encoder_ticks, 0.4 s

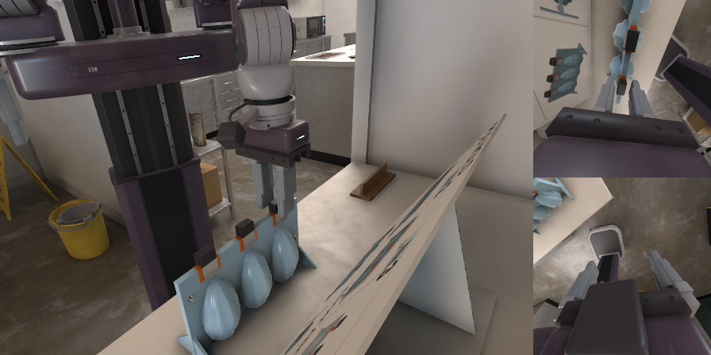R joints 12 11 19 127 0 22 -12, 331 -248 285, 0 0 -100, 0 -100 0, 94. L joints -16 34 42 84 0 20 128, 424 87 140, 0 0 -100, -93 -38 0, 28. Torso joints 928. Base. Camera 801 -109 388, -81 40 -44, 47 88 -7
2188,2174,2269,3494,2049,2303,1907,94,1870,2437,2526,3005,2048,2271,3501,28,928,0,0,2048

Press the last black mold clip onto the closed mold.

2188,2174,2269,3495,2049,2303,1907,94,1865,2404,2516,3023,2047,2295,3506,32,928,0,0,2048
